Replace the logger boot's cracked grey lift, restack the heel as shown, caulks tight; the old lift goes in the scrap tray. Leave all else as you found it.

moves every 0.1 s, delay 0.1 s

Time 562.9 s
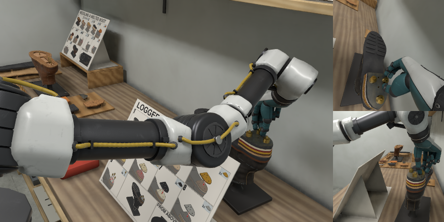C526 R575606436499600500494500600020t514529625i524564625m506565625r490540565l479540558e518571363

hold
hold
Rr500500501
Rt501506500i500496500m500495500
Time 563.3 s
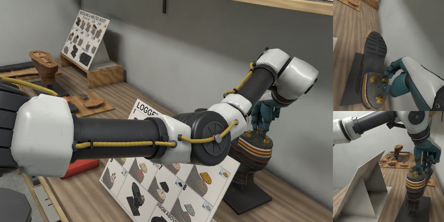C526 R575606436500600500493500600020t514529625i524564625m506565625r490540566l479539559e518571363

hold
Rt500506500i500496500m500495500
R497498498500501500500t500500499i500495500m500496500
Rt501507498i499498500m500498499r500500499
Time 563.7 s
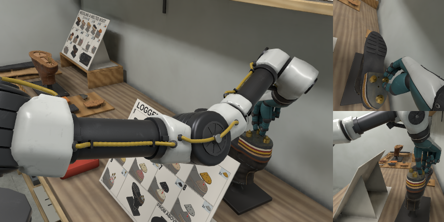C526 R575606436500600500493500600013t515532625i524561625m506560626r490540566l479539560e518571363

R497498499500501500500t502515495i499495498m499495497r500500497l501501498
R498497498500502500500t503522492i498493496m499492495
R498497498500503500500r500500497l501500497
R497497499500505500500m500492497r500500497l500500497
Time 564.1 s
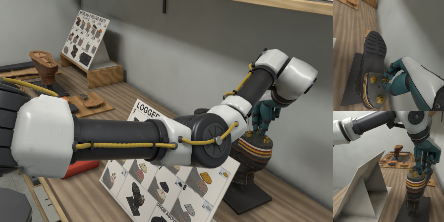C526 R575607435499600500496500600010t515534624i524559625m506559624r490540564l479540558e518572362

R497497499501508499500i498492498
R498497499501513499500r500500497l500500498
R498498499500520500500r500500497l500501498
R498498499500528500500
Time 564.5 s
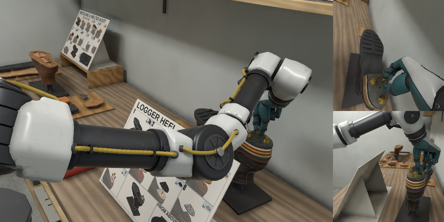C526 R575606435500600500510500600009t514535624i523559625m506559625r491540560l479539555e519576358

R499498499500537500500t505519494i499493497r500501497l500501498
R499498500500543500500t506517495i499494498l500501498
R499498500500545500500t507519494i499494498m499490496
R499498499500545500500t509519493m499490495r499501499l500501499
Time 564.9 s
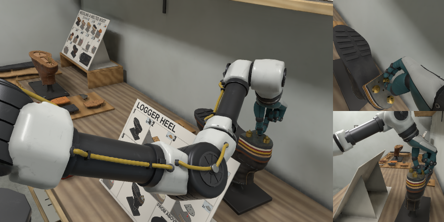C526 R575606436500600500559500581008t510535624i524558625m506560625r491541557l478541552e517584354

R499498499500546500500t511519493i498493497l500501499
R499498500499546500500i498492497m500492496r499501499
R498497501499545500500t512518494i498490496m500496498r500502499
R497497502499544500500m500499500
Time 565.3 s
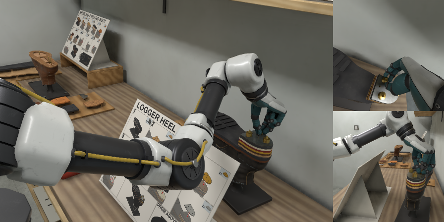C526 R575607435500600500595500530004t509537623i524559625m505553622r490542556l478542551e508588365

R496497502500538499500
R496497503500529499500t514516494m500498499
R497497502500516500500t516515494i497490496
Rt517514495
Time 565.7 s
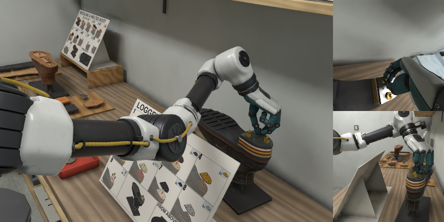C526 R575607435500600500598500482001t507540622i525559625m505553622r490543556l478542551e500581378

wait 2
Rt511509498i498493498m500499500
Rt503502500i500498500m500499500
Rt500499500i500502500m500502500
Rt501497500i500503500m500504500
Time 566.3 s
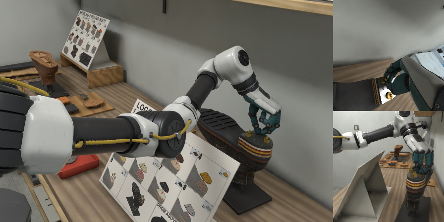C526 R575606435501600500598500481002t507539623i524559625m505552622r490543556l478542551e500580380

Rt502492500i500507499m500508500r500499501l500500501
Rt507488501i500509500m500513502r500498504l501498503
Rt509487502i500505501m501514503l501497504
Rt506494502i500501501m501511503r500498506l500499503
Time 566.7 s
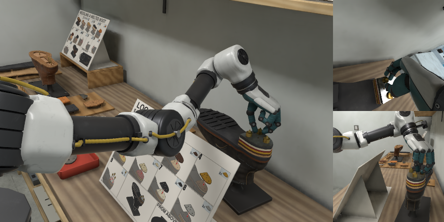C526 R575606436501600501598500481017t509532623i524566625m505561623r490542557l478542552e499579380

Ri500499500m501503501r500499504l500499502
Rm500498500l500500502
R498496498r500500502
R499492499r500500502l500500502
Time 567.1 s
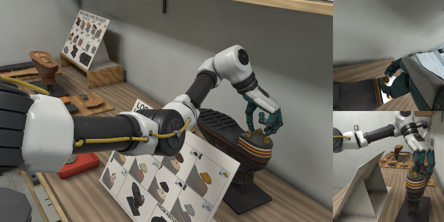C526 R575606436500600500598500481028t515525625i524568625m506569625r490540563l478539556e500579380

R499488499r500500502
R499485498r500500502l500500502
R499485498500498500500
R499489497500492500500
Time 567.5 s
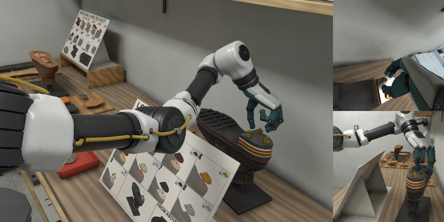C526 R575603436500600500598500481027t515525625i524568625m506568625r490540565l478539558e500578381

R498494495500482500500l501500501
R499497491500470500500
R500497489500460500500
R501496488500453500500
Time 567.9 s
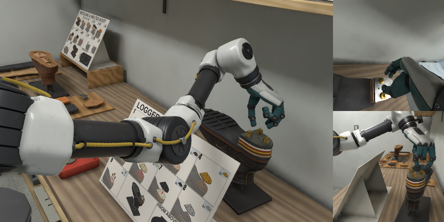C526 R575601434500600500600500504027t515525625i524568625m506568625r490540566l479539559e504583374

R500496488500449500500
R499496488501447500500
R498496488501446501500
R499495489501448501500
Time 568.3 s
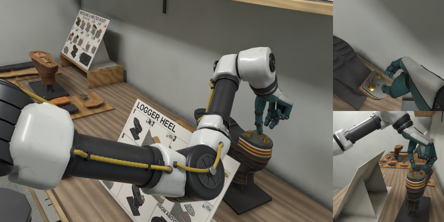C526 R576600430501600499574500567027t515525625i524568625m506568625r490540566l479539559e517585352

R500496490501452501500
R500497491501456501500
R499498492501459501500
R499499492501461500500
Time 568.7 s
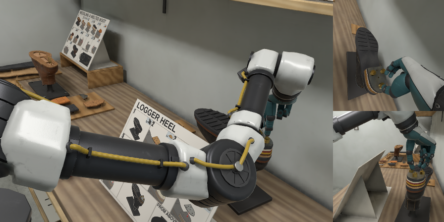C526 R576600426500600499515501599027t515525625i524568625m506568625r490540566l479539559e525575344

R498504493500468500500
R497512496500479500500
R497515498500490500500
R498513497
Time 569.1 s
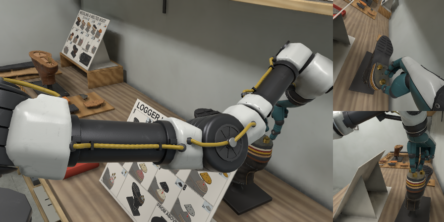C526 R576602424500600500471500596027t515525625i524568625m506568625r490540566l479539559e523568355

R499506497
R498502497
hold
hold
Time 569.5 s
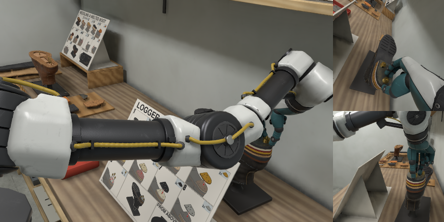C526 R576606424500600500468500595027t515525625i524568625m506568625r490540566l479539559e522569357

hold
Rt500506499i500490500m500490500
R498497498500502500500i500489500m500489500
R497497498500503500500t500506500i500495500m500495500
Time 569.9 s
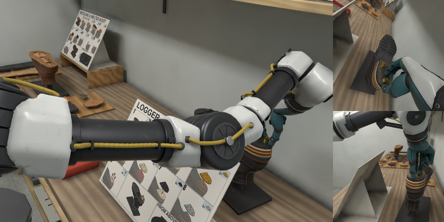C526 R576606424500600500468500595020t515528624i524563626m506563625r490540566l479539559e522569356

R497498498500503499500i500496500m500497500
R498498498500504499500t501500500i499498500m500499500
R498498498500508500500t501505498i499496499m500496499r500500499l500500499
R498498497500517500500t501510497i499494498m500495498r500500497l500500497
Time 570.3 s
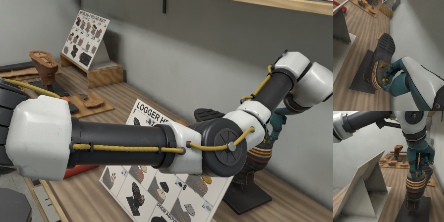C526 R576606424500600500474501596013t515530625i524559626m506558625r490540566l479539559e523571354

R499498497500527500500t501512496m500495497
R498498497501535500500t502512497i499492498m500494498r500500497
R498497498501538500500r500500497l501501498
R497497498500541500500l501501498
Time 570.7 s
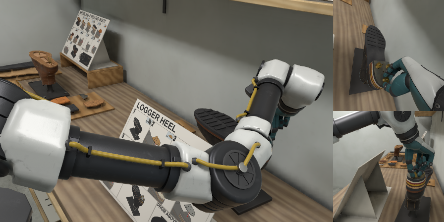C526 R576606423500600500513500599010t514533624i525558626m507558625r490540562l479540556e526575340

R498498499500543500500t502510497i498492497m499492497r500500497l501501498
R498498499500544500500r500500497l500500498
R498498499500547500500
R498498499500551500500r500501497l500500498
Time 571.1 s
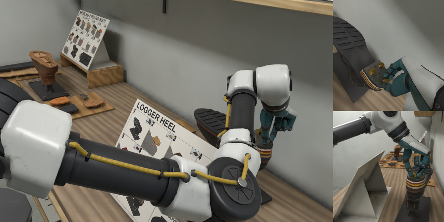C526 R576606423499600500567500575010t514533624i524558626m506557626r490540559l479540553e525580335

R498498499500553499500
R498498499499554500500
R498498499499554500500m500495497r499501499l500501499
R497498499499553500500
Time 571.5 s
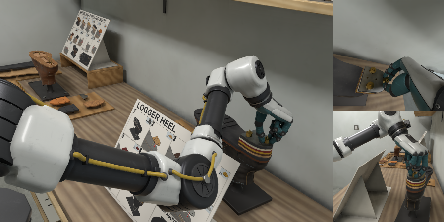C526 R576606423499600501600501510009t514532624i524557625m506556625r491541557l479541552e513590354

R497497499498546500500
R497497499498538500500t503512497r500502499
R497497499499523500500
R497497499499510500500
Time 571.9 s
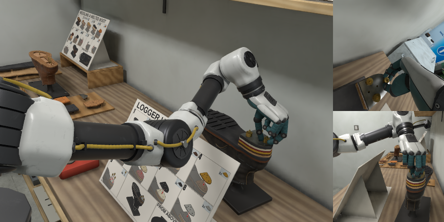C526 R576606423500600501588500452009t514532624i524557625m506556625r490543556l478542551e503582375

hold
hold
hold
hold
R498497499500486500500t502506499i499496499m500497499
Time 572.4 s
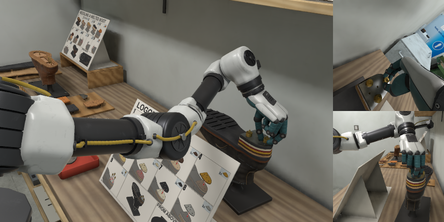C526 R576606423500600500586500448009t514532624i524557625m506557625r490543556l478542551e502580378

R498497499501471500500t500501500i500499500m500499500
R499498499501457500500t500498500i500501500m500502500
R499498499500450500500t499496500i500503500m500504500
R499498499500447500500t499496499i500504499m500505499
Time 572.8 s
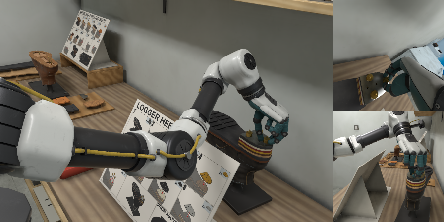C526 R576606423500600500598500481012t515531624i525559626m506557625r490543556l478542551e506588367

R498498500500445500500t500497500m500503500
R498497499501444500500t501500500i500504500m500504500r500499502l500499501
R498497499501446501500i499503500r500496503l501497503
R499497499501451501500r500499505l500498505
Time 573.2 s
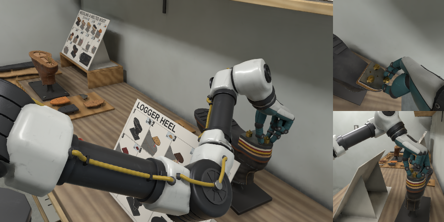C526 R576606423501600499584500555020t514528624i525563625m506562625r490543556l478541551e519587343

R500497499501455501500r500499504
R500497499501458501500r500501505l500500503
R501498500501459501500r500499505
R501498500501460500500l501500502
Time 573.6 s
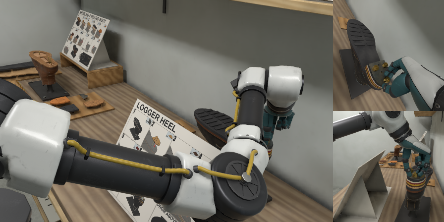C526 R576606423500600499532501595021t515529624i524565625m506564625r490541562l478539556e526576334

R500498500501463500500r500500502
R499498499500468500500r500500501l500500502
R497498499500473500500l500500502
R496498499500484500500
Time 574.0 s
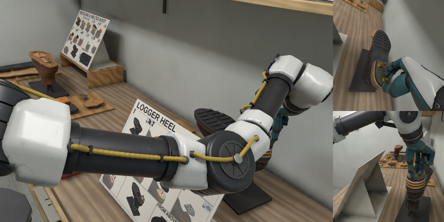C526 R577606423500600500482500598021t515529624i524565625m506564625r490540566l479539558e524573349

R496498498500494499500
hold
hold
Ri500499500m500499500
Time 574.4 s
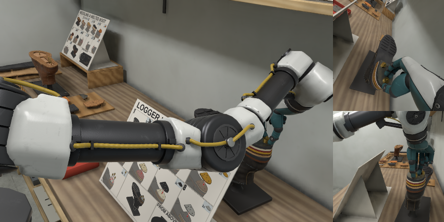C526 R576606423500600500468500595021t515529624i524565625m506564625r490540566l479539560e522569355

R498498499500501500500t500504500i500496500m500496500
R497498500500502500500
R497498499500503500500t500504500i500495500m500496500
R497498498500503500500t500499500i500495500m500496500
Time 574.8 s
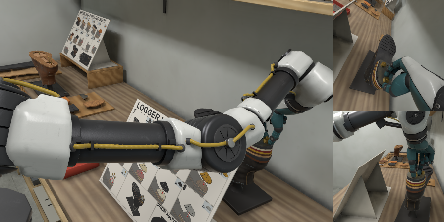C526 R576606423500600500469500595016t515531624i524562625m506561625r490540566l479539560e522570355

R498498498500504500500t500502500i500499500m500499500
R498498498500508500500t501507498i499499499m500499499r500500498l500500498
R499498498500518500500t501513496i499497498m500497498r500500497l501500497
R499498498500528500500i499496498m500496498
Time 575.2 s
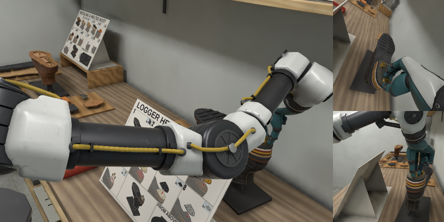C526 R576606423500600500476500597013t515531624i524560625m506559625r490540566l478539559e523572352

R498498499500536500500t502512497i499494498m500495498r500500497l501501497
R497498499500540500500r500500497
R497498499501541500500t502510497l500500498
R498498499501542500500r500500497l500500498
